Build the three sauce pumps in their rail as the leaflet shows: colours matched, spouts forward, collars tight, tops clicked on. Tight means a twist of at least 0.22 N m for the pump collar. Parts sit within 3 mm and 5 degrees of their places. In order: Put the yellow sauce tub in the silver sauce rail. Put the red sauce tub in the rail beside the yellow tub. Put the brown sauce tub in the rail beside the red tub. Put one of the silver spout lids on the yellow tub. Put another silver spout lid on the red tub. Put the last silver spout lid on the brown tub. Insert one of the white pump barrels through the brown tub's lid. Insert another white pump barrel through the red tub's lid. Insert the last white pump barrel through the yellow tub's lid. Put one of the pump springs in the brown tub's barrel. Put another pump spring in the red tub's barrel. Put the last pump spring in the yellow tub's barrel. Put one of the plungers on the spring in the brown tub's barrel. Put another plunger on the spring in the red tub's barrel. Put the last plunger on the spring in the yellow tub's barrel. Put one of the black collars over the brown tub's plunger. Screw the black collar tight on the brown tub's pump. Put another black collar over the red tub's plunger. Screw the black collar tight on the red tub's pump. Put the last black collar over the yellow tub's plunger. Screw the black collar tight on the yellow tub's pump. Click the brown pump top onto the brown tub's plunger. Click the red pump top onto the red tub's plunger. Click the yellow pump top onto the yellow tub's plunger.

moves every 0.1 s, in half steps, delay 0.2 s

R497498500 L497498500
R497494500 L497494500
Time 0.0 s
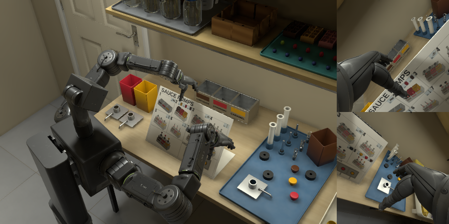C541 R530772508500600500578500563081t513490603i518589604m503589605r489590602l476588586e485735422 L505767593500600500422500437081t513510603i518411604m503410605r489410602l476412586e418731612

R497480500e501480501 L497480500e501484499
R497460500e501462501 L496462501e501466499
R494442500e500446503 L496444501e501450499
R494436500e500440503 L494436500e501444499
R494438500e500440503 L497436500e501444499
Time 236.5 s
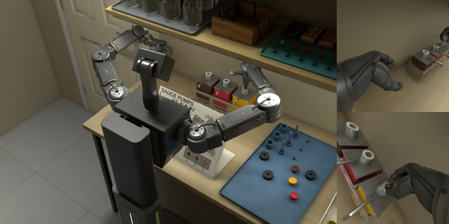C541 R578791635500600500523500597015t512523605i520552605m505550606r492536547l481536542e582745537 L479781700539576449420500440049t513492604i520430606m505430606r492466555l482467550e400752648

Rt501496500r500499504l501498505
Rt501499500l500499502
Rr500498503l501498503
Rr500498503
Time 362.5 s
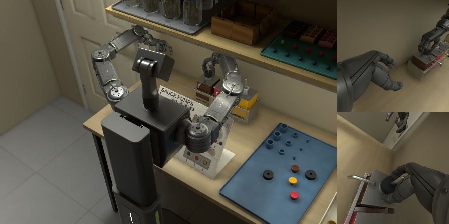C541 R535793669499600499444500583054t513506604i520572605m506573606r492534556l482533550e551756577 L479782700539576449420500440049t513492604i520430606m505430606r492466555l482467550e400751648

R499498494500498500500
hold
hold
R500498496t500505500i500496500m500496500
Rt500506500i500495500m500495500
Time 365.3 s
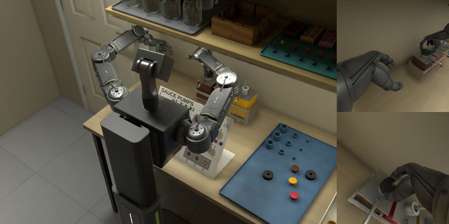C541 R535793669499600500560500580039t512513604i520565605m506565605r492534548l482534543e547745578 L479781700539576449420500440049t513492604i520430606m505430606r492466555l482467550e400752649

Rt501507500i500497500m500497500
Rt500499500i500501500m501500500r500499500l500499500
Rm501501500r500499500l500499500
Rt500499500i500502500m500502500
Rt500498500i500502500m500502500
Rt500496500i500504500m500504500
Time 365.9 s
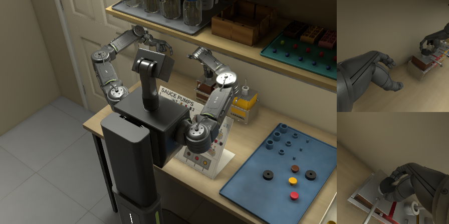C541 R535793669499600500560501580042t513511605i520566605m506566605r492534548l482534543e547746578 L479781700539576449420500440049t513492604i520430606m505430606r492466555l482467550e400752649

Rt500495500i500505500m500505500r500500503l500500501
R500498496r500499503l501499504
Rt500498500r500500506
hold
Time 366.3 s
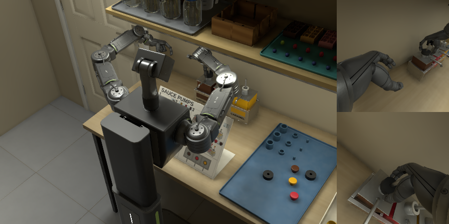C541 R535793669499600500560501580051t512507605i520571605m506571605r492534549l482534544e547746578 L479781700539576449420500440049t513492604i520430606m505430606r492466555l482467550e400752648

R500500496500474500500
R498500497500440500500r500500502l500500501
R500498496500410500500l500500501
R502498496502396499500l500500501
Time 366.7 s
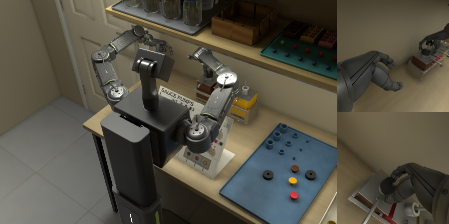C541 R535793669499600499554501584054t512506605i520572605m506572605r492534554l482533547e548746578 L479781700539576448420500440049t513492604i520430606m505430606r492466555l482467550e400752648

R502498496503390501500l500500502
R502498496503390501500
R501498497503390501500
R501498497501390502500e454528532
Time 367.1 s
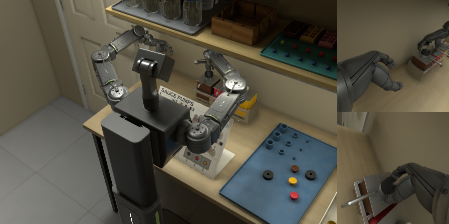C541 R535794669500600498498502600054t512506605i520572605m506572605r492534555l482533549e555751574 L479781700539577449420500440049t513492604i520430606m505430606r492466555l482467550e400752648

R501500497502414503500e444508535 Le505500501
R498500497502448503500
R500498496503478501500
hold
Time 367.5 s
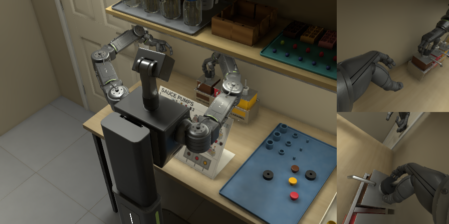C541 R535794670500600499445501583054t512506605i520572605m506572605r492534555l482533550e551756577 L479781700539576448420500440049t513492604i520430606m505430606r492466555l482467550e400752648

hold
hold
Rt500503500i499496500m500496500
Rt500505500i499495500m500495500
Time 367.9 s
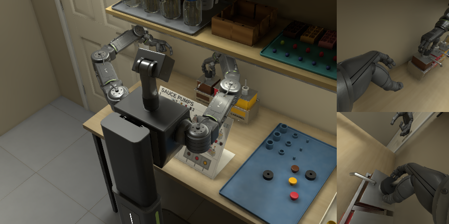C541 R535793669500600499440500580054t512506605i520572605m506572605r492534555l482533550e549755578 L479781700539577449420500440049t513492604i520430606m505430606r492466555l482467550e400752648

Ri500495500m500495500
Rt500504500i500495500m500495500
Rt500504500i500495500m500495500
Rt500504500i500495500m500499500
R499498494500506500500t500503500i500499500m500499500
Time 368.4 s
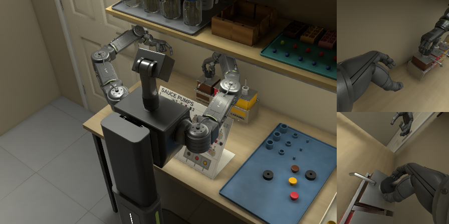C541 R535793670500600499440500580042t512511605i520566605m506566606r492534555l482533550e548755578 L479781700539576448420500440049t513492604i520430606m505430606r492466555l482467550e400752648

R499498494500520500500t501509499i500497500m499496499r500500499l500500499
R499498494500534500500t501515498i499494499m499493498r500500497l500500498
R499498494500544500500t502515498i499493499m500493498l501500498
R497496495502548499500t502516497i499491498m500491498l501500498
R499496494502548499500r500500498l501500498
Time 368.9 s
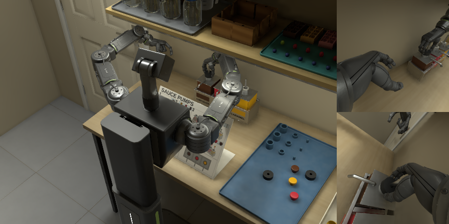C541 R535794670500600499448501585040t512512605i520565606m505565605r492534554l482533549e551755577 L479781700539576448420500440049t513492604i520430606m505430606r492466555l482467550e400752648

R500498496503548501500t503516497r500500498l500500498
R500498496501548502500i499492499r500500498l500500498
R500498496500550500500
R498498497500550500500r500500498l500501498e492472502
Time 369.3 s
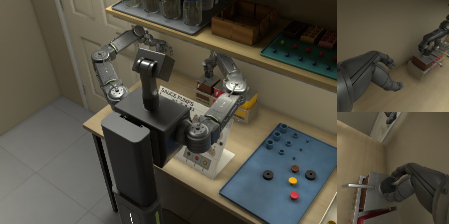C541 R535794669500600500473501596039t511512604i520564605m505564605r492534551l483533546e556752574 L479781700539576448420500440049t513492604i520430606m505430606r492466555l482467550e400752648

R498498497500550500500
R498498497500550500500
R499496494500548500500r499501499l500501499
R499496494500548500500
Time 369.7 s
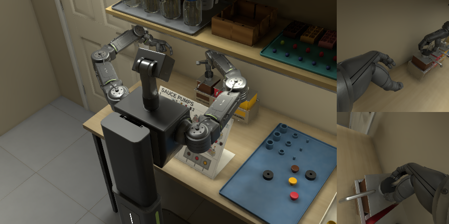C541 R535794669500600500502500600039t512512604i520564605m505564605r492534549l482533544e556748573 L479781700539576448420500440049t513492604i520430606m505430606r492466555l482467550e400752648

R498496497500548500500
R498496497500550500500
R498498497500550500500t504516498r500501499l500501499e468508521
R498496497502550499500e469520523
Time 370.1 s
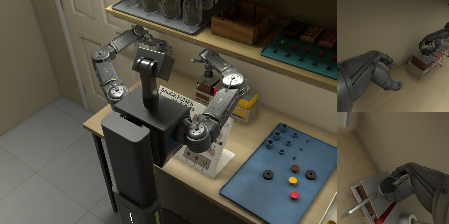C541 R535794669500600500529500596039t512512604i520564605m505564605r491534548l482534543e553745575 L479781700539576448420500440049t513492604i520430606m505430606r492466555l482467550e400752648

R499496498500546500500e468522521
R498496497500530500500
R498498497500516500500
hold
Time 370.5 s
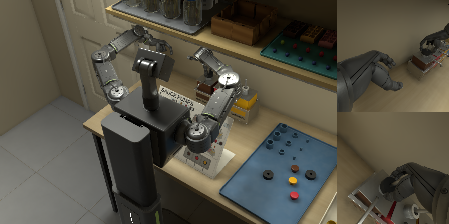C541 R535793669500600500555500583039t512512605i520564605m505564605r492535547l482535542e549746577 L479781700539577449420500440049t513492604i520430606m505430606r492466555l482467550e400752648

hold
hold
Rt502515498m500493499r500501500
Rt501507499i499496499m500497499
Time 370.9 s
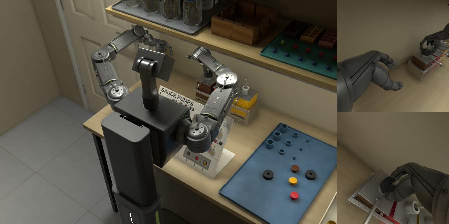C541 R535793669500600500561500579039t513512605i520564605m505564605r492535547l482535542e547747578 L479781700539577449420500440049t513492604i520430606m505430606r492466555l482467550e400752648

Rt500499500i500501500m500500499r500499500
Ri500501500m500501500r500499500
Rt501498500i500502500m500501500
Rt501498500i500502500m500502500
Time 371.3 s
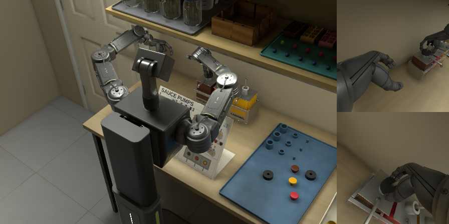C541 R535794669500600500561500579042t512511605i520566605m505566605r492535547l482535542e547747578 L479781700539576448420500440049t513492604i520430606m505430606r492466555l482467550e400752648

Rt501496500i500504500m500503500
Rt500495500i500505500m500506500r500500502l500498502
Rt500497500r500499505l500498504
Rm500503500r500499504
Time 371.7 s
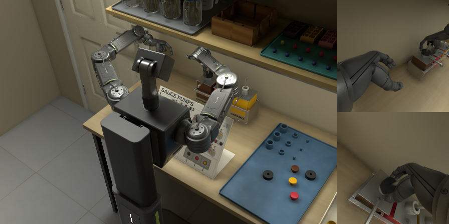C541 R535793669500600500561500579048t513508605i520569605m505569605r492535547l482535542e547747578 L479781700539576449420500440049t513492604i520430606m505430606r492466555l482467550e400752648

R502498496500498500500l501499505
R501498495500474500500r500500502
R500498496500440500500l500500503
R501498495500410500500r500500502
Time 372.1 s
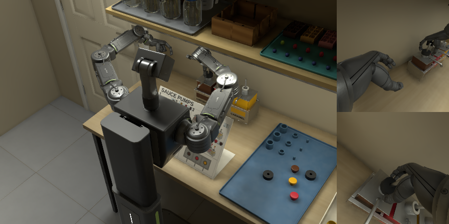C541 R535793669500600500560500580054t513506605i520572605m505573605r492534552l482533548e547747578 L479781700539576448420500440049t513492604i520430606m505430606r492466555l482467550e400752648

R504498495500394500500r500500502l500500501
R504498495501390502500
R502498496503388501500r500500502
R501498497503390501500r500500501
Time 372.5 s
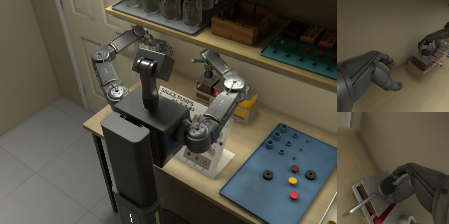C541 R535793669501600498514502599054t513506605i520572605m505573605r492534554l482533550e554750574 L479781700539577449420500440049t513492604i520430606m505430606r492466555l482467550e400752648

R501498497501390502500e455522531
R500498496501414502500e449504532 Le504498500
R499498494504448502500e464496526
hold
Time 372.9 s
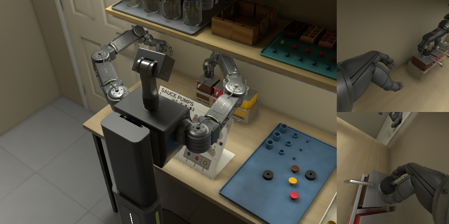C541 R535793669501600498453502588054t513506605i520572605m505573605r492534555l482533550e553756575 L479781700539577449420500440049t513492604i520430606m505430606r492466555l482467550e400752648

hold
hold
R500498496
Rt500504500i500496500m500496500
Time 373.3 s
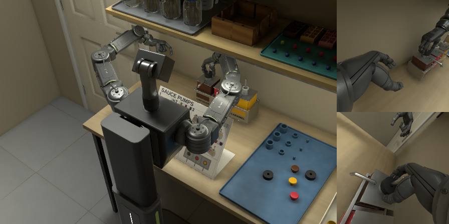C541 R535793669500600500440500580054t513506605i520572605m505573605r492534555l482533550e550755577 L479781700539577449420500440049t513492604i520430606m505430606r492466555l482467550e400753648

Rt500505500i500495500m500495500
Ri500495500m500495500
Rt500504500i500495500m500495500
Rt500504500i500495500m500495500
Rt500504500i499500500m501500500
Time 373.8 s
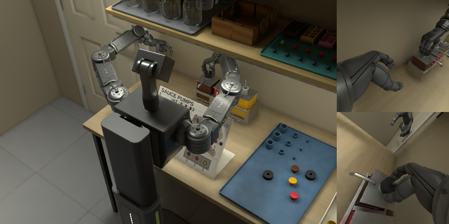C541 R535793669500600500440500580045t513510605i520568605m505568605r492534555l482533550e550755578 L479781700539576448420500440049t513492604i520430606m505430606r492466555l482467550e400753648

Rt500502500i500499500m500499500
Rt500507499i499496499m500496498r500500499l500500499
Rt501512498i499492499m500492498r500500497l501500498
Rt501514498i499491499m500491498
R500498496500504500500t501515498i499491499l501500498
R500498496500518500500r500500498l500500498
R500498496500534500500r500500498l500500498
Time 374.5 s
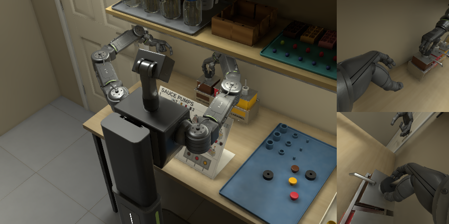C541 R535793669500600500440500580040t513513604i520566605m505566605r492534553l483533548e550755578 L479781700539576448420500440049t513492604i520430606m505430606r492466555l482467550e400753648

R499498494500544500500m500492498r500500498l500500498
R499498494500548500500
R499498494500550500500t502515497r500500498l500500498
R500498496500550500500
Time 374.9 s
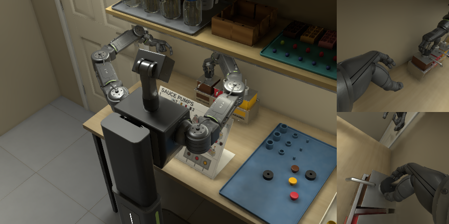C541 R535793669500600500456501590040t512513605i520565605m505565605r492534551l483533546e553754575 L479781700539576448420500440049t513492604i520430606m505430606r492466555l482467550e400753648

R500498496502550499500
R498498497503548501500t503515498r500501498l500501499
R498496497500548500500
R498498497501548502500
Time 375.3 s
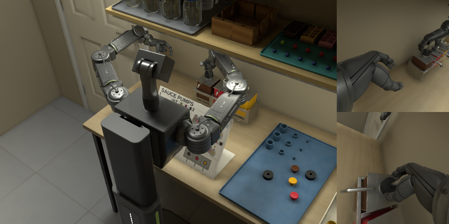C541 R535793669501600500484500599039t512513604i520565605m505565605r492533549l482533544e556751573 L479781700539576448420500440049t513492604i520430606m505430606r492466555l482467550e400753648

R500498496500550500500e484474509
R500498496500550500500r499501499l500501499
R500498496500550500500
R499498498502550499500
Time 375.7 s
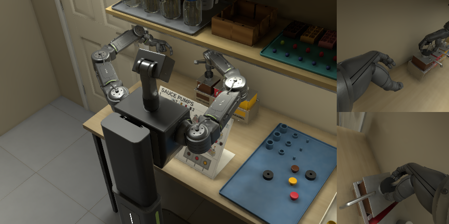C541 R535793669500600500512500599040t512513605i520565605m505565605r492534548l482534543e555747573 L479781700539576448420500440049t513492604i520430606m505430606r492466555l482467550e400752648

R499498498502548499500
R499496498500548500500e470510520
R498496497500548500500e471524522
R500498496500546500500e471524522
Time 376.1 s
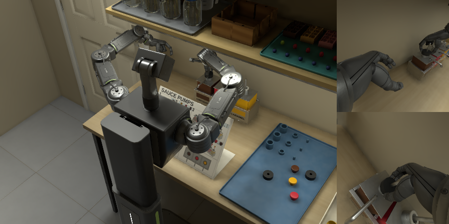C541 R535793669500600500540500592040t512513605i520565605m505565605r491535547l482535543e552744575 L479781700539577449420500440049t513492604i520430606m505430606r492466555l482467550e400752648

R500498496e477516516
R500498496502516499500t504516497i500492499m500493499r500501500
hold
hold
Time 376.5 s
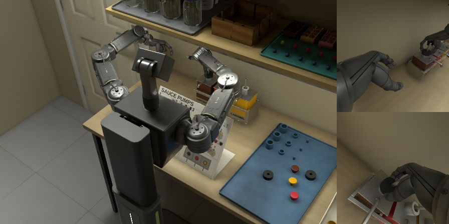C541 R535793669500600500560500580039t512513605i520565605m505565605r491535547l482535543e548747578 L479781700539576448420500440049t513492604i520430606m505430606r492466555l482467550e400752648

R498496497500500500500
Rt503514498i499493499
Rt501506499i499497499m500497499
Rt500499500i500501500m500501500
R500498496t500499500
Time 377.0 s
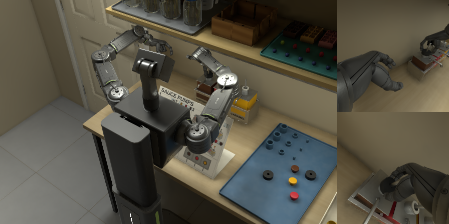C541 R535793669500600500561500579040t513513604i521565605m505565605r491536547l482535543e548747578 L479781700539577448420500440049t513492604i520430606m505430606r492466555l482467550e400752648

Rt500498500i500501500m500501500
Rt500498500i500502500m500502500
Rt500496500i500504500m500504500
Rt500495500i500505500m500506500r500499504l500500502
Rm500504500r500499503l500499502
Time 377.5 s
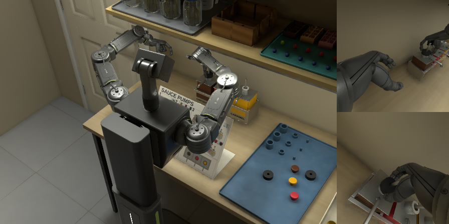C541 R535793669500600500561500580045t512510604i521568605m505568606r491536547l482535543e548747578 L479781700539576449420500440049t513492604i520430606m505430606r492466555l482467550e400752648

Ri499502500r500498506l501498505
Rr500500503l500499503
R501500497500474500500r500500503
R501500497500440500500r500500502l500500501
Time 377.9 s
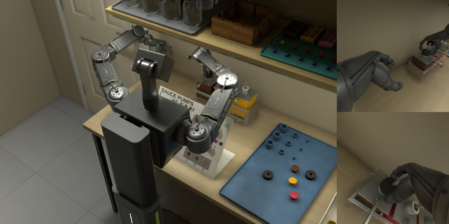C541 R535793669500600500561500580054t512506604i520572605m505573606r491534552l482533546e548747578 L479781700539576449420500440049t513492604i520430606m505430606r492466555l482467550e400752648

R502500496498410501500r500499503l500500501
R504500495498396501500r500500502l500500501
R504500495501390502500r500500501l500500501e529534483
R502500496501388502500l501500502
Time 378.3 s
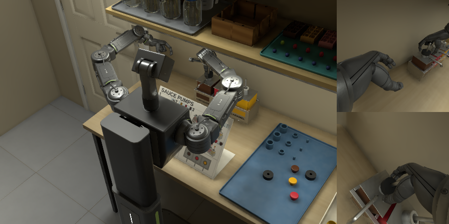C541 R535793669500600499530501595054t512506604i520572605m505573606r492534555l482533548e552749576 L479781700539576448420500440049t513492604i520430606m505430606r492466555l482467550e400752648

R502498496502388503500
R501500497502390503500e455526531
R500500496502414503500e449510535
R498500497504448502500e461500525
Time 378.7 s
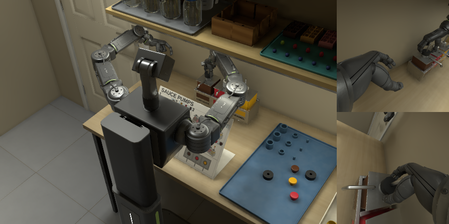C541 R535793669501600498467502594054t512506604i520572605m505573606r492534555l482533550e555755574 L479781700539577449420500440049t513492604i520430606m505430606r492466555l482467550e400752648

hold
R500498496502494499500
hold
hold
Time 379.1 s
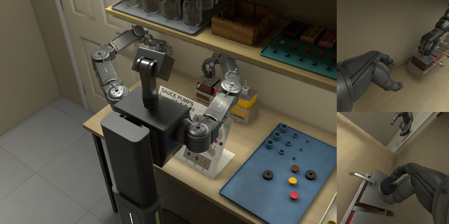C541 R535794669499600499440500580054t512506604i520572605m505573606r492534555l482533550e549756578 L479781700539576449420500440049t513492604i520430606m505430606r492466555l482467550e400751648

Rt501504500i500496500m500496500
Rt501505500i500495500m500495500
Rm500495500
Rt500505500i500495500m500495500
Rt500504500i500495500m500495500
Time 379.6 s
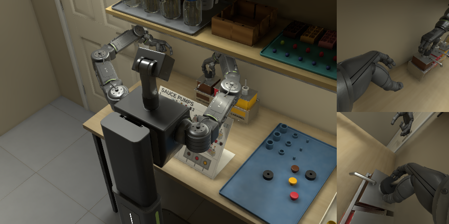C541 R535794669500600499440500580048t513509604i520569605m505570606r492534555l482533550e549756578 L479781700539576448420500440049t513492604i520430606m505430606r492466555l482467550e400751648

Rt500504500i500495500m500494500
R500498493500506500500i500499500m500498499
R501498495500520500500t500509499i500497499m500496498r500500498l500500499
R501498495500534500500t501516498i499494499m500494498l500500498
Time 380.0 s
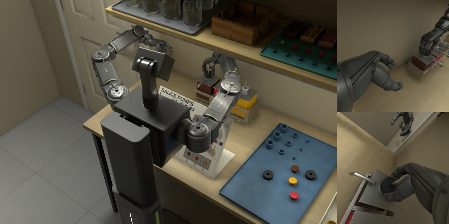C541 R535794669500600499440500580042t513511605i520566606m505565606r492534555l482533550e549755578 L479781700539576448420500440049t513492604i520430606m505430606r492466555l482467550e400751648

R500496496500544500500i499493499m500493498r500500497
R500496496500548500500t502516497i499492499m500492498l501500498
R500496496502548499500i499491499m500491498r500500498l501500498
R500496496503548501500r500500498e515478489
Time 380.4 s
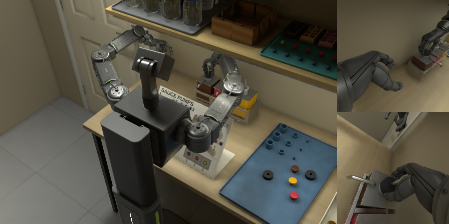C541 R535794669500600499453501588040t512513605i520566605m505565605r492534553l482533548e553755576 L479781700539576448420500440049t513492604i520430606m505430606r492466555l482467550e400751648

R497496495503548501500r500500498l500500498e507474496
R500498496500550500500
R498498497500550500500t503516498r500500498l500500498
R498498497500550500500
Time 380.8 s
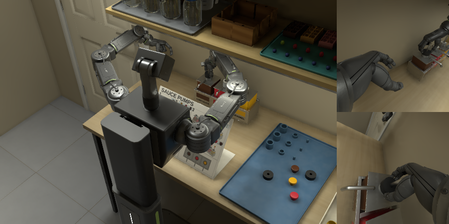C541 R535794669500600500480500598039t512513604i520565605m505564605r492534551l483533546e556752573 L479781700539576448420500440049t513492604i520430606m505430606r492466555l482467550e400752648

R498498497500550500500
R498498497500548500500t504517497m500493498r500501498l500501499
R500498496500548500500
R500498496500548500500
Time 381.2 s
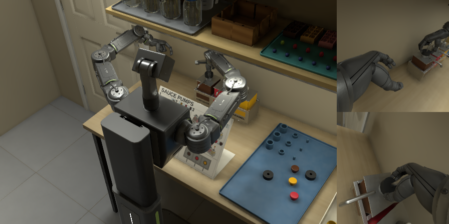C541 R535794669500600499509501600039t512513605i520564605m505564605r492534549l482533544e555748573 L479781700539576448420500440049t513492604i520430606m505430606r492466555l482467550e400752648

R498498497500550500500
R498498497500550500500e470506520
R498498497500550500500e469520523
R498498497500546500500e470522520
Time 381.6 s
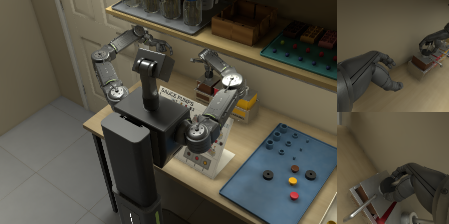C541 R535794669500600499536501593039t512513605i520565605m505564605r492535548l482534543e552746575 L479781700539577449420500440049t513492604i520430606m505430606r492466555l482467550e400752648

R500498496500496500500e498500501
Rt509516498r500501499l500501499
hold
hold
